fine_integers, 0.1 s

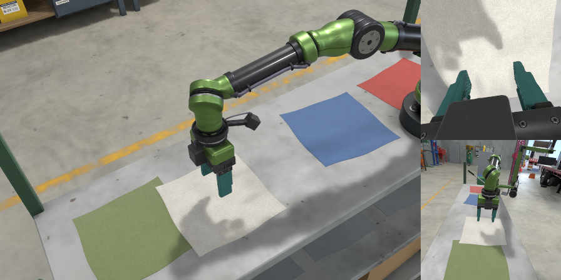R 592 -97 72, 0 0 -100, -1 -100 0, 63. Camera 851 430 724, -32 -66 -67, -86 51 -9
59175,-9691,7195,31398,-138,-3,6300

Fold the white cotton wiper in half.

59238,-9819,6195,31402,-139,-1,6300
